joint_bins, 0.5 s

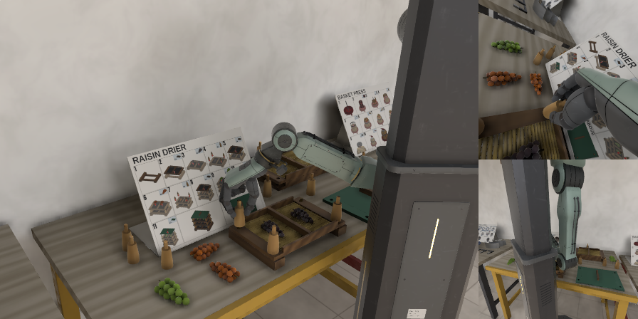R joints -86 -4 119 2 -78 -3, 84 458 104, 0 0 -100, 1 100 0, 20, tips 19 35 148, 31 75 150, 8 74 150, -13 52 67. Torso joints 679. Base. Camera -1058 465 782, 91 0 -41, 0 -100 1

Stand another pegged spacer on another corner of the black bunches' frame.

128 126 122 128 136 128 11 128 128 128 128 128 128 128 128 128 128 128 128 128 128 128 128
